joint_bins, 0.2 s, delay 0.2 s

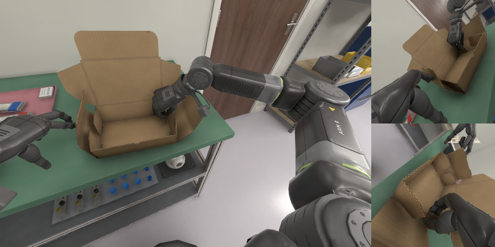R joints 97 63 -85 110 89 -55 -38, 530 -226 51, 37 -17 -91, 23 97 -9, 0, tips 16 40 124, 24 54 125, 6 52 125, -10 43 56, -22 42 50. L joints 78 53 -62 130 50 -56 32, 492 84 109, 38 -19 -91, -63 66 -40, 96, tips 15 10 124, 23 -101 126, 6 -104 125, -10 -40 66, -21 -39 59. Torso joints 180. Base. Head -32 38. Camera 149 -45 442, 56 -41 -72, -52 -85 9

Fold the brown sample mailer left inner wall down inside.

128 128 128 128 128 128 128 0 128 128 128 128 128 128 128 128 128 128 128 128 128 128 128 122 109 123 134 93 102 156 151 128 115 128 128 134 129 128 134 128 128 128 127 128 128 126 128 128 128 128 128 128
